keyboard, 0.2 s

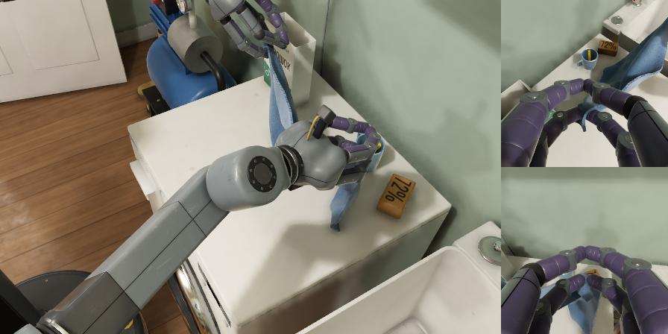R 184 586 539, 72 36 59, 63 -1 -77, 0, tips 22 -4 176, 22 8 177, -22 12 177, -22 -8 177. L 46 588 814, 65 73 -22, -31 0 -95, 0, tips 22 5 177, 22 -7 178, -22 -11 177, -22 7 177. Camera 861, 0 77 63, 100 0 0

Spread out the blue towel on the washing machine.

R> d26 r25 w3 i2 e1 l2 L> d12 r24 w18 e1 j1
